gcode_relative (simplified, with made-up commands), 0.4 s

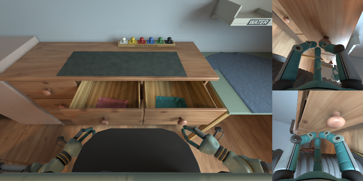R 300 -265 779, 73 65 -23, -23 -8 -97, 7, tips 0 -12 146, 10 6 146, -10 5 146. L 303 257 734, 84 -40 -36, 47 19 86, 8, tips 0 12 147, 10 -5 147, -10 -5 147. Base. Head 0 50. Camera 99 0 1350, 64 0 -77, 0 -100 0

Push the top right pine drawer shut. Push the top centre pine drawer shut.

T1 G91 G1 X2.5 Y-10.5 Z-36.0 A-2.9 B3.4 C-5.6 S7.0
T2 G91 G1 X2.5 Y-40.0 Z-4.2 A-0.6 B0.7 C-4.2 S7.9
